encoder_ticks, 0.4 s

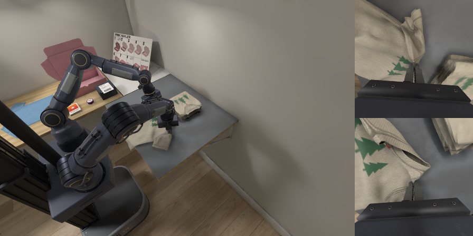R joints 8 42 17 90 -35 52 -32, 529 -174 815, 5 9 -99, 85 -53 0, 3. L joints -15 52 13 74 -23 60 -50, 547 -12 860, 1 -18 -98, 100 9 0, 3. Torso joints 430. Base. Camera 225 -729 1582, 38 57 -73, 79 -61 -7
2143,2525,2245,3076,1654,2644,1688,3,1880,2638,2198,2884,1789,2736,1483,3,430,0,0,2048

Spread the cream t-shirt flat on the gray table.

2142,2524,2244,3082,1653,2639,1690,1,1880,2638,2198,2884,1789,2737,1482,0,430,0,0,2048
